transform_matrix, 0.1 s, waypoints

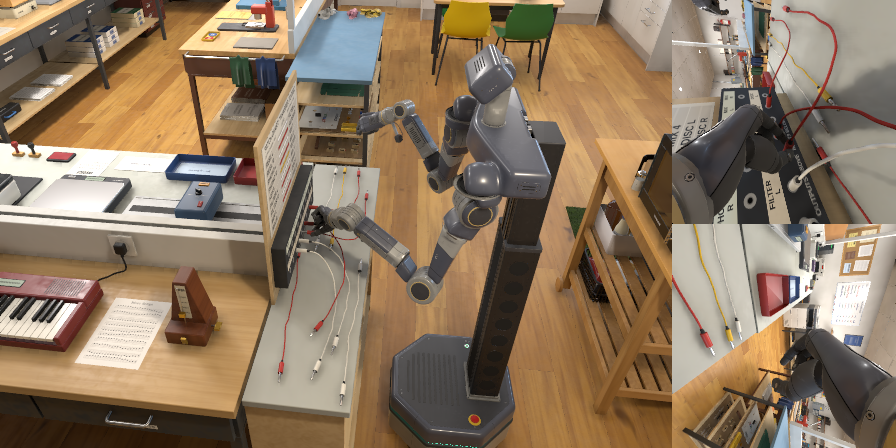R 425 -567 192, 23 -67 -70, 95 32 0, 12, tips 15 28 125, 15 66 125, 6 43 74, -10 40 66, -21 39 60. L 556 -7 103, 70 -1 -71, 1 100 0, 0, tips 15 -37 124, 16 -58 125, 6 -44 70, -10 -41 62, -21 -40 56. Base. Camera 316 1390 1222, 9 -79 -61, -99 -11 -1
right matrix: -0.229 0.946 0.229 0.425 0.667 0.324 -0.671 -0.567 -0.709 -0.001 -0.705 0.192; gripper: 0.012; thumb: 0.015 0.028 0.125; index: 0.015 0.066 0.125; middle: 0.006 0.043 0.074; ring: -0.010 0.040 0.066; little: -0.021 0.039 0.060
left matrix: -0.709 0.014 0.705 0.556 0.010 1.000 -0.009 -0.007 -0.705 0.001 -0.709 0.103; gripper: 0.000; thumb: 0.015 -0.037 0.124; index: 0.016 -0.058 0.125; middle: 0.006 -0.044 0.070; ring: -0.010 -0.041 0.062; little: -0.021 -0.040 0.056
base: 0.000 0.000 0.000

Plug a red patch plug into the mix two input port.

right matrix: -0.229 0.946 0.229 0.425 0.666 0.324 -0.672 -0.567 -0.710 -0.001 -0.705 0.192; middle: 0.006 0.044 0.074; little: -0.021 0.039 0.059
left matrix: -0.707 0.007 0.707 0.563 0.005 1.000 -0.005 -0.006 -0.707 0.000 -0.707 0.103; gripper: 0.001; thumb: 0.018 -0.061 0.113; index: 0.020 -0.035 0.114; middle: 0.006 -0.044 0.066; ring: -0.010 -0.042 0.058; little: -0.021 -0.040 0.053
